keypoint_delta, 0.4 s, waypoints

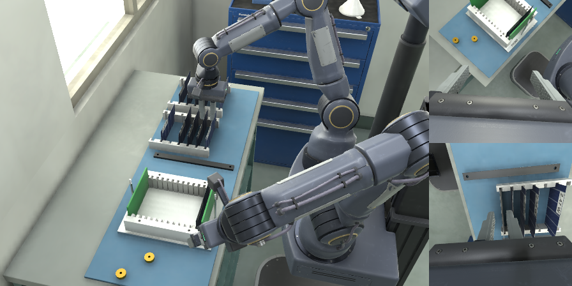R -17 895 1090, 0 100 -1, -97 0 22, 20. L 11 786 568, -23 85 48, 90 0 43, 110. Base. Camera 1058, 0 68 73, 100 0 0

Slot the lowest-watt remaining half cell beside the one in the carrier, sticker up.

R501500654501500501501500501 L500500500500500500500500500 B500500500
